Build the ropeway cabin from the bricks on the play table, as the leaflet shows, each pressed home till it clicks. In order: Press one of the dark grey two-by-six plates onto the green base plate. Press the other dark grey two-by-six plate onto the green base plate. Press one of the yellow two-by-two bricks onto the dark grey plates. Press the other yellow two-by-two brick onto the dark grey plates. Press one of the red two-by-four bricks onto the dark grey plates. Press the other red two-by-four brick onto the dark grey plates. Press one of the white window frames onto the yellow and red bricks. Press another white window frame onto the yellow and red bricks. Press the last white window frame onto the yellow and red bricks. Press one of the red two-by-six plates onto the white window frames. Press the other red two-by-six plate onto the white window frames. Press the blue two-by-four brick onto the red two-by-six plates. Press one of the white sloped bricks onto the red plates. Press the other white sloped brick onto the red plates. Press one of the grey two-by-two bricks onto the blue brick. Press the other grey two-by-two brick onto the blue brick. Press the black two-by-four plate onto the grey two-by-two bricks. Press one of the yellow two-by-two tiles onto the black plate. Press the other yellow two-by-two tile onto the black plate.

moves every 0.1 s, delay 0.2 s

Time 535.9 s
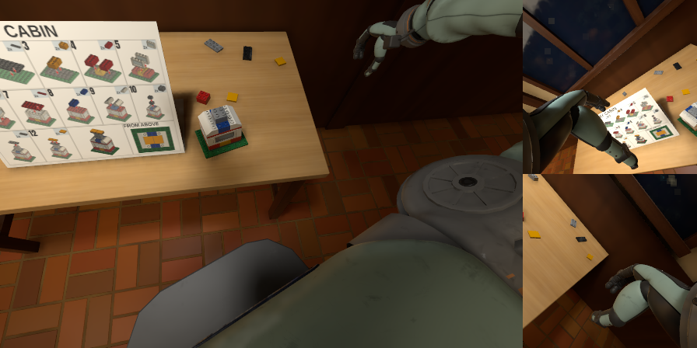C565 R573589364500600499478501598043t512511604i518567605m504567605e614512285 L454525311500600500550500413081t513510603i518411604m503410605e415483235 E470555

R526495506500502499500
R515496503
R506497501500501499500
hold
hold
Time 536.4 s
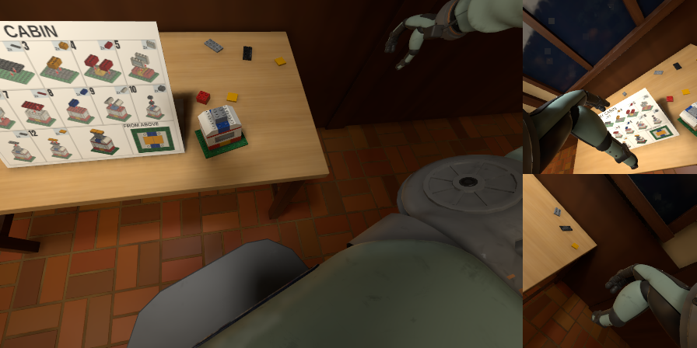C565 R590586368500600500483500599043t512511604i518567605m504567605e614510282 L454525311500600500550500413081t513510603i518411604m503410605e414483235 E470555

hold
hold
B501500503
B505501510
B512503521
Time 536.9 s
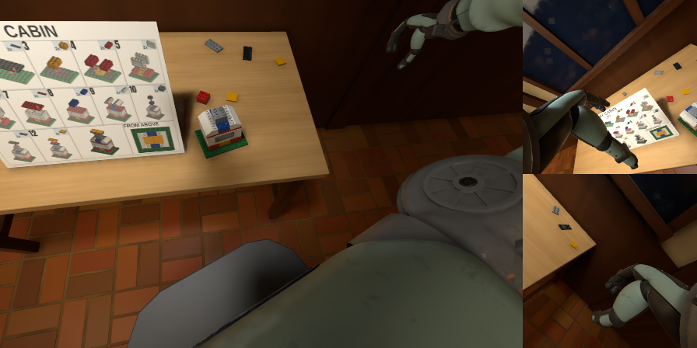C565 R590586368500600500484500599043t512511604i518567605m504567605e614510282 L454525311500600500550500413081t513510603i518411604m503410605e414483235 E470555

R498499500 B518505533
B523507543
B528508552
B533510560
B537511567
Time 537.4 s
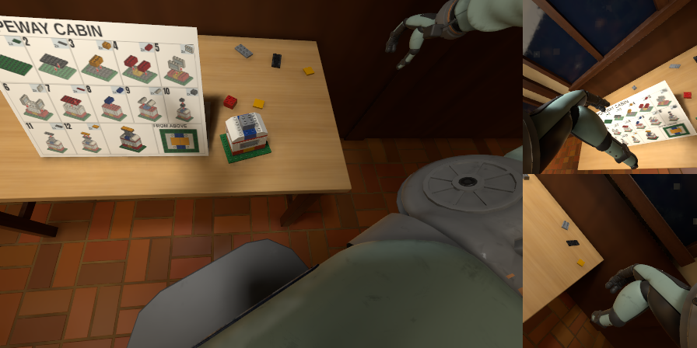C565 R590587369500600500484500599043t512511604i518567605m504567605e616510279 L453525311500600500550500413081t513510603i518411604m503410605e415483236 E470555

B539512572
B540513575
B541513577
B541513578
B540512576
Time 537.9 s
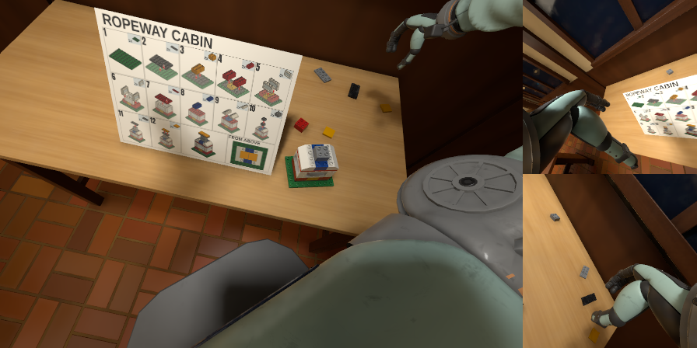C565 R590587368500600500484501599043t512511604i518567605m504567605e617510277 L453525311500600500550500413081t513510603i518411604m503410605e416483235 E470555

B539512572
B536511566
B532510559
B528508551
B523506542
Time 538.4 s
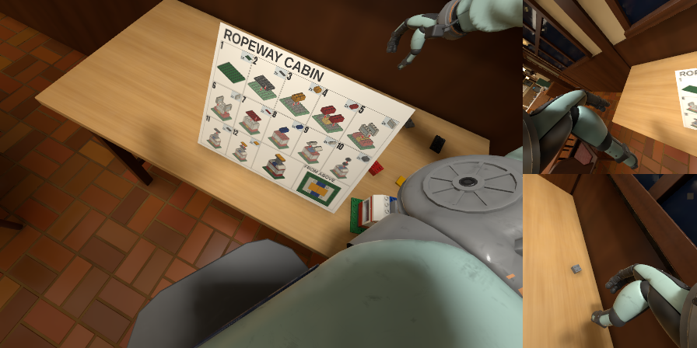C565 R591587368501600499484501599043t512511604i518567605m504567605e617510277 L454525311500600500550499413081t513510603i518411604m503410605e417483234 E470555

B517505532
B511503521
B505501510
hold
hold
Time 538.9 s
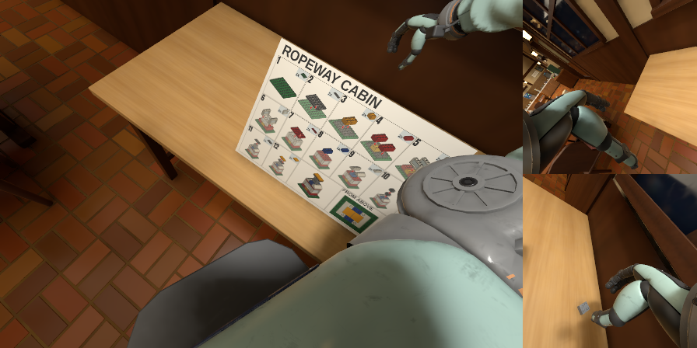C565 R591586368501600500484501599043t512511604i518567605m504567605e615510280 L454525311500600500550500413081t513510603i518411604m503410605e416483234 E470555

hold
hold
hold
hold
hold
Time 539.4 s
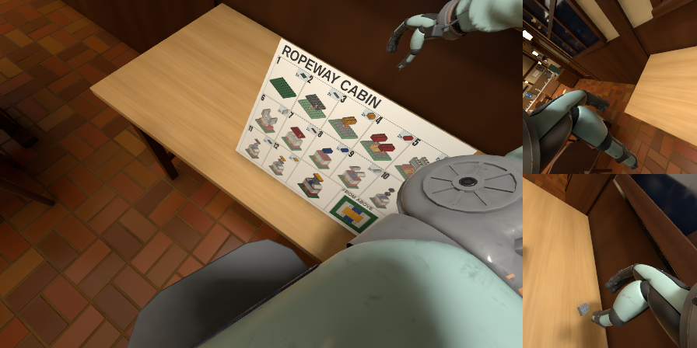C565 R590587368500600500484500599043t512511604i518567605m504567605e614510282 L454525311500600500550500413081t513510603i518411604m503410605e414483235 E470555

hold
R501502501500501500500t500499500i500502500m500501500
R502508504500503500500
R506516507500506500500
R509523511501508500500m500501500
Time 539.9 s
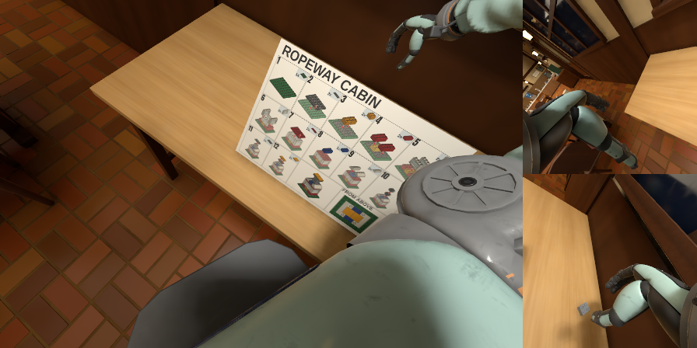C565 R591588369500600499485501599044t512511604i518567605m504568605e614511283 L454525311500600500550500413081t513510603i518411604m503410605e414483235 E470555

R511530514501510500500
R511535516501512500500
R510539517501513500500
R509541516501512500500
R508541515501511499500
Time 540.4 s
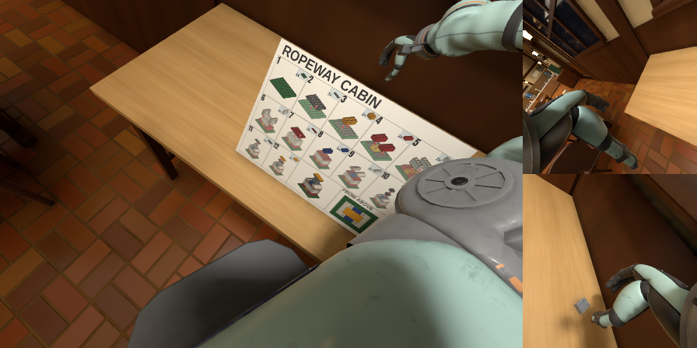C565 R596605377500600500503500600046t512511604i518568605m504569605e613518293 L454525311500600500550500413081t513510603i518411604m503410605e414483235 E470555

R506540513501509499500
R504535510501507499500
R502530507501506499500
R501521505501504500500
R501512503501503500500
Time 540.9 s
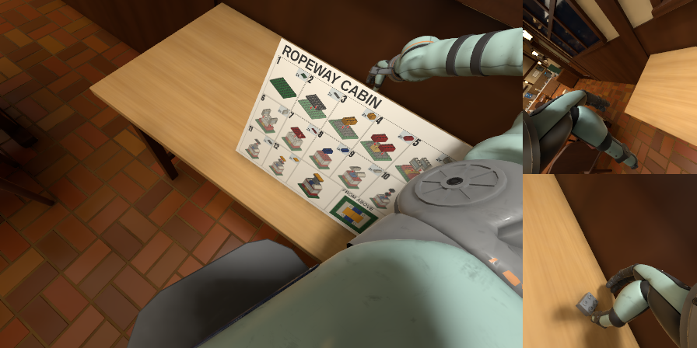C565 R600627384500600500520500598046t512511604i518568605m504569605e611534305 L454525311500600500550500413081t513510603i518411604m503410605e414483234 E470555

R501505501
R500500499
hold
hold
hold
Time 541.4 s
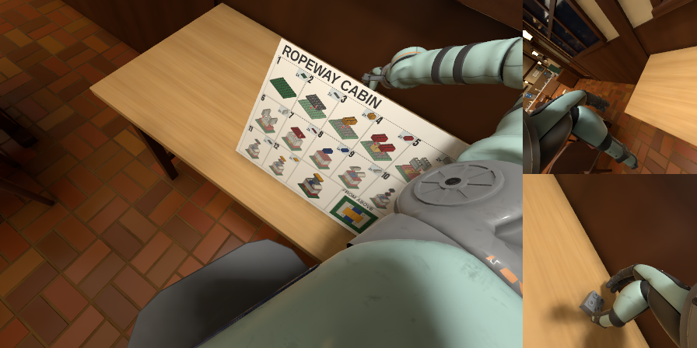C565 R600633385500600501524500597046t512511604i518568605m504569605e609541308 L454525311500600500550500413081t513510603i518411604m503410605e414483234 E470555

hold
R499497499
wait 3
R499504498
R500510498
R500512498
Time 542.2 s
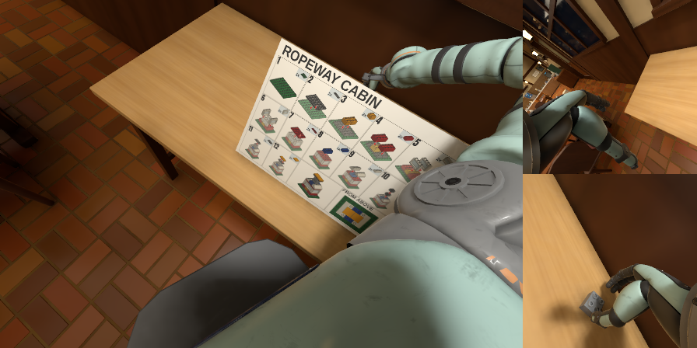C565 R600633386500600501524499597046t512511604i518568605m504569605e609540308 L454525311500600500550500413081t513510603i518411604m503410605e414483234 E470555

R500512498
R499509498
R499505499
hold
R500499498
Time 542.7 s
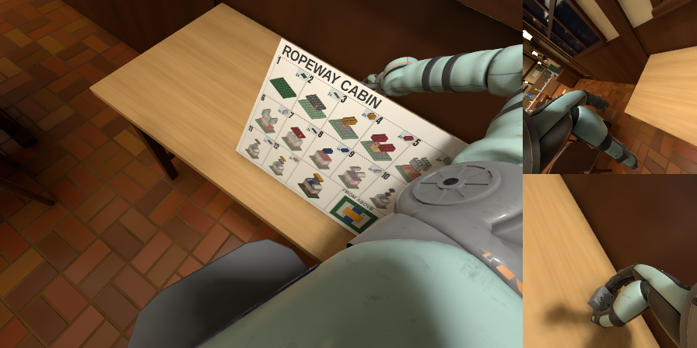C565 R600639385500600501524500597046t512511604i518568605m504569605e609545309 L454525311500600500550500413081t513510603i518411604m503410605e414483234 E470555

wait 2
Rt500503500i500497500m500497500
Rt500505500i500495500m500495500
Ri500495500m500495500
Rt500505500i500495500m500495500
Rt500504500i500496500m500495500
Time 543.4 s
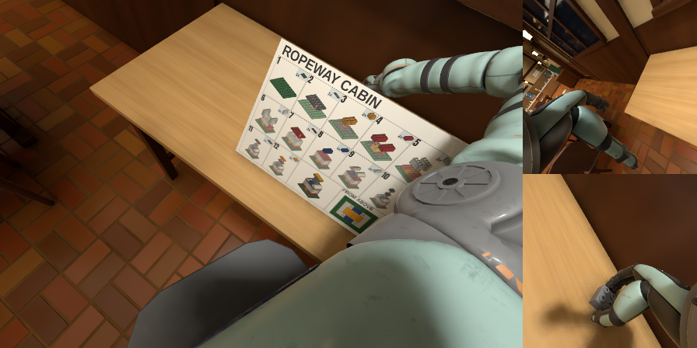C565 R600640385500600501524499597042t512512604i518566605m504566605e609546309 L454525311500600500550500413081t513510603i518411604m503410605e414483234 E470555

Rt500504500i500496500m500495500
Rt500504500i500496500m500495500
Rt500504500i500496500m500495500
Rt500499500i500498500m500500499
Rt500506499i500498500m500498499
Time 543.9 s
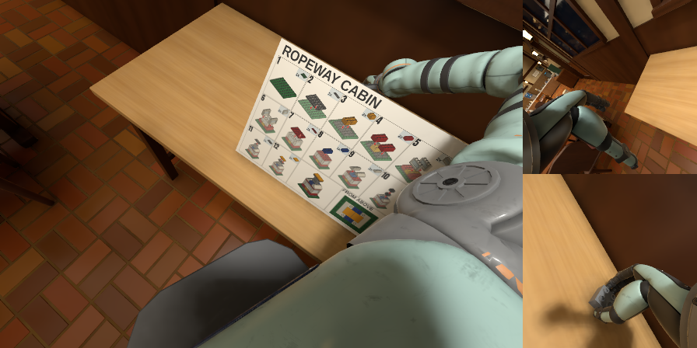C565 R600640385500600501524499597030t513518605i518560605m504560606e609546309 L454525311500600500550500413081t513510603i518411604m503410605e414483234 E470555

Rt501513497i500494498m500496498
Rt501518496i500491498m500494499
Rm500494498
Ri500490498m500493498
hold
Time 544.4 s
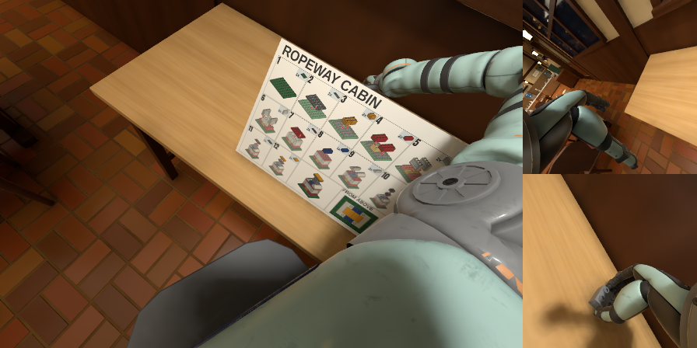C565 R600640385500600501524499597027t513519604i518559605m504559605e609546309 L454525311500600500550500413081t513510603i518411604m503410605e414483234 E470555

Rt501516496
hold
hold
R500493499
R500487499
R499479498500499500500
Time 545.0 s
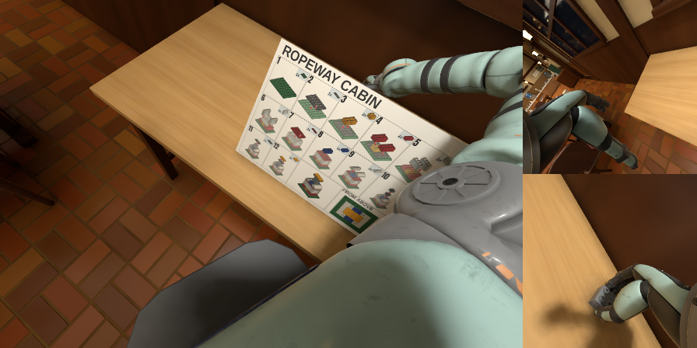C565 R600640385500600501524499597027t513519604i518558605m504559605e609546309 L454525311500600500550500413081t513510603i518411604m503410605e414483234 E470555

R498471497499498500500
R497463495499497500500
R497459492500495500500
R496457488500493500500
R496456485500491500500
